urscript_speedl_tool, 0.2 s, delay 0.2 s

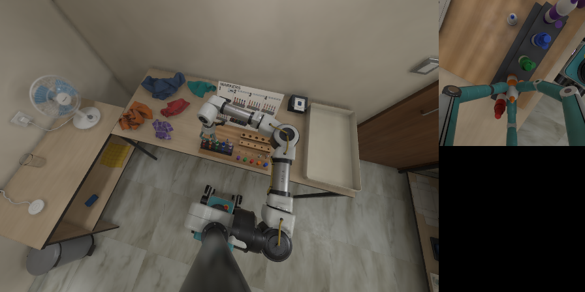R -61 880 389, 0 100 0, -27 0 -96, 15, tips 0 -13 199, 12 7 198, -13 8 198. Base. Camera 998, 0 93 36, 100 0 0

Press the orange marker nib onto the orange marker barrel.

speedl(in_tool([0.017, 0.001, -0.132, -0.01, -0.02, -0.06]), a=5)
rq_move(218)
set_thumb([0.000, -0.022, 0.005])
set_index([0.011, 0.005, 0.005])
set_middle([-0.014, 0.010, 0.005])
set_base([0.000, 0.000, 0.00])
